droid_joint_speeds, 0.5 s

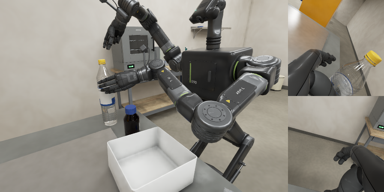R joints 162 30 -131 96 -80 108 -37, 458 -297 386, 41 -10 -91, -13 -99 5, 71, tips 15 4 124, 24 89 125, 6 89 125, -10 40 66, -21 39 59. L joints 75 6 -69 110 8 -78 141, 501 -171 236, 40 -86 -31, -91 -41 0, 96, tips 15 13 123, 21 -106 124, 4 -107 125, -13 -107 121, -28 -105 102. Torso joints 253. Camera 679 447 384, -46 -82 -35, -86 51 -5

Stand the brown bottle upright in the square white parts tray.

[0.02, 0.28, 0.14, 0.30, -0.27, 0.11, 0.17, 0.27, 0.000, 0.000, 0.000, 0.000, 0.000, 0.000, 0.000, 0.000, 0.000, 0.000, 0.000, 0.000, 0.000, 0.000, 0.000, 0.23, 0.37, 0.24, 0.48, 0.76, -0.67, -0.31, 0.00, 0.000, 0.000, 0.000, 0.000, 0.000, 0.000, 0.000, 0.000, 0.000, 0.000, 0.000, 0.000, 0.000, 0.000, 0.000, 0.001]
